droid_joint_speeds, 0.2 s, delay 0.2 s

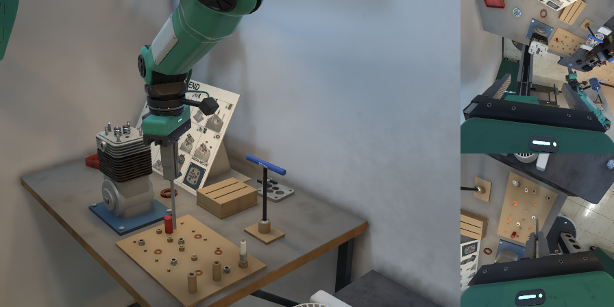R joints 53 88 -99 139 51 -64 -47, 270 -374 224, 0 0 -100, -95 -32 0, 6. L joints 111 -3 -119 50 -27 103 -135, 604 -61 558, -55 -7 -83, -1 -100 9, 110. Torso joints 822. Base. Camera -348 -987 610, 74 56 -38, 60 -80 -1

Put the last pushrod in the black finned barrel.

[0.34, -0.82, 0.26, 0.03, 0.45, -0.58, 0.45, 0.94, 0.00, 0.00, 0.00, 0.01, 0.00, -0.01, 0.00, 0.00, 0.005, 0.000, 0.000, 0.00]
